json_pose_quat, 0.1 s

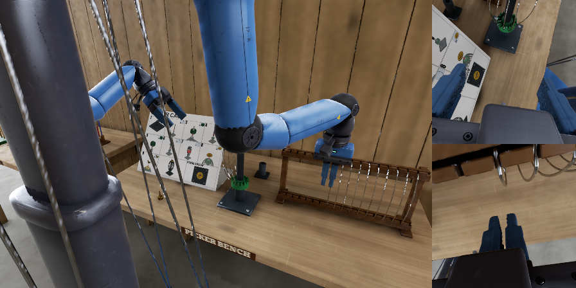R 353 -435 919, 0 1 -100, -9 -100 -1, 10. L 354 83 1057, 6 -67 -74, -100 -9 0, 94. Base. Camera -331 -381 1309, 84 38 -40, 40 -92 -3
{"right": {"position": [0.353, -0.435, 0.919], "rotation": [0.003, -0.999, 0.046, 0.001], "gripper": 0.010}, "left": {"position": [0.354, 0.083, 1.057], "rotation": [0.242, 0.689, -0.629, 0.265], "gripper": 0.094}, "base": [0.000, 0.000, 0.000]}

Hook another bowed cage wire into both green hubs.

{"right": {"position": [0.368, -0.447, 0.910], "rotation": [0.000, -0.999, 0.032, -0.002]}, "left": {"position": [0.353, 0.083, 1.057]}}
